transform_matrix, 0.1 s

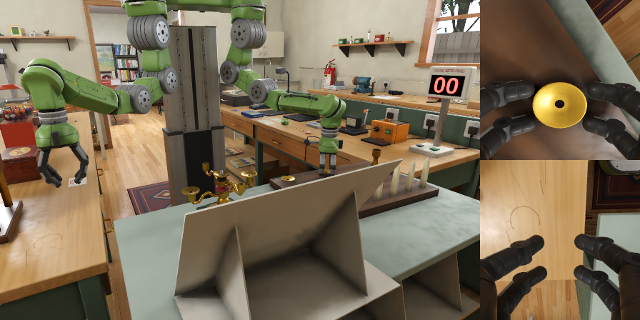R 372 -508 1030, 0 0 -100, 0 100 0, 29, tips 18 -23 147, 18 22 147, -18 22 147, -18 -22 147. L 435 335 894, 0 0 -100, -75 66 0, 46, tips 18 31 131, 18 -31 130, -18 -31 130, -18 30 131. Base. Camera 1216 -419 1321, -84 42 -33, 45 89 -2
right matrix: -1.000 0.000 -0.002 0.372 0.000 1.000 0.000 -0.508 0.002 0.000 -1.000 1.030; gripper: 0.029; thumb: 0.018 -0.023 0.147; index: 0.018 0.022 0.147; middle: -0.018 0.022 0.147; ring: -0.018 -0.022 0.147
left matrix: -0.664 -0.748 -0.002 0.435 -0.748 0.664 0.001 0.335 0.001 0.002 -1.000 0.894; gripper: 0.046; thumb: 0.018 0.031 0.131; index: 0.018 -0.031 0.130; middle: -0.018 -0.031 0.130; ring: -0.018 0.030 0.131
base: 0.000 0.000 0.000

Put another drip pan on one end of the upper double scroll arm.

right matrix: -1.000 0.000 -0.003 0.371 0.000 1.000 0.000 -0.508 0.003 0.000 -1.000 1.030; gripper: 0.030; thumb: 0.018 -0.023 0.146; index: 0.018 0.023 0.147; middle: -0.018 0.023 0.147; ring: -0.018 -0.023 0.147
left matrix: -0.664 -0.748 -0.002 0.435 -0.748 0.664 0.001 0.334 0.001 0.002 -1.000 0.893; gripper: 0.040; thumb: 0.018 0.027 0.131; index: 0.018 -0.025 0.130; middle: -0.018 -0.025 0.130; ring: -0.018 0.025 0.131
